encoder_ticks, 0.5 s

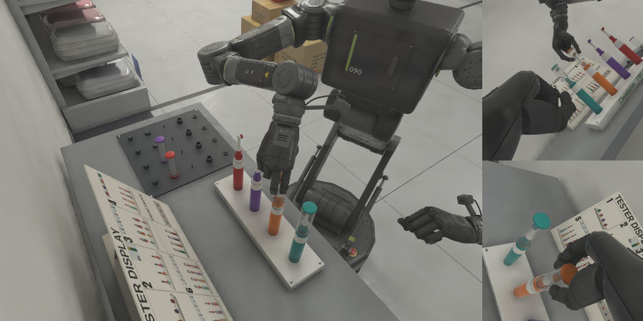R joints 80 26 -69 106 51 -85 53, 506 -21 221, 1 0 -100, 94 33 1, 22, tips 15 27 125, 24 64 125, 6 64 126, -10 44 56, -22 42 50. L joints 13 83 -51 111 29 38 19, 388 250 117, 55 -57 -61, -25 58 -77, 0, tips 35 -65 102, 21 -42 64, 6 -40 64, -10 -38 59, -22 -37 55. Torso joints 275. Base. Camera 916 159 741, -57 -40 -72, -59 80 2
2960,2342,1262,3249,2632,1077,2654,22,15,27,125,24,64,125,6,64,126,-10,44,56,-22,42,50,2201,2990,1469,3310,2381,2485,2262,0,35,-65,102,21,-42,64,6,-40,64,-10,-38,59,-22,-37,55,275,0,0,2048

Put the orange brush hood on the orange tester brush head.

2961,2334,1257,3245,2629,1071,2655,7,15,40,121,22,57,123,6,57,124,-10,44,56,-22,42,50,2201,2990,1469,3310,2381,2485,2262,0,35,-65,101,21,-42,64,6,-40,64,-10,-38,59,-22,-37,55,275,0,0,2048
